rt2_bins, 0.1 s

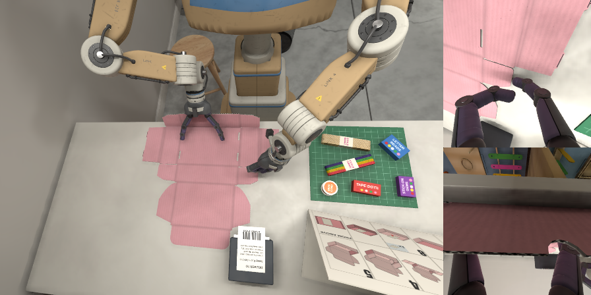R 354 -190 815, 58 0 -82, -1 100 0, 126, tips 0 -75 146, 0 75 146. L 473 33 827, 7 -25 -97, -26 93 -26, 0, tips 0 -1 146, 0 -11 108. Base. Camera 659 20 1573, -33 -16 -93, -8 99 -15

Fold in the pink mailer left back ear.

0 128 128 129 128 128 128 0 128 129 128 128 128 128 128 129 128 128 128 128 255 128 128 128 128 128 128 128 128 128
